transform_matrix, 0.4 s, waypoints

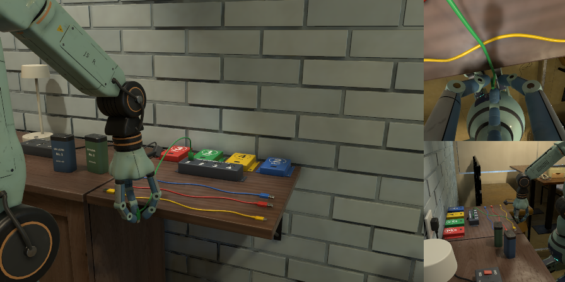R 258 -89 796, 2 -9 -100, -73 -68 4, 17, tips 0 -17 147, 14 8 147, -14 8 146. Base. Camera -418 -411 1159, 94 22 -26, 23 -97 1
matrix: 0.685 -0.728 0.019 0.258 -0.725 -0.684 -0.086 -0.089 0.076 0.045 -0.996 0.796; gripper: 0.017; thumb: 0.000 -0.017 0.147; index: 0.014 0.008 0.147; middle: -0.014 0.008 0.146
base: 0.000 0.000 0.000

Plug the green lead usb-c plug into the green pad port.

matrix: 0.685 -0.728 0.019 0.258 -0.725 -0.684 -0.086 -0.089 0.076 0.045 -0.996 0.794; thumb: 0.000 -0.016 0.147; index: 0.014 0.008 0.146; middle: -0.013 0.008 0.146
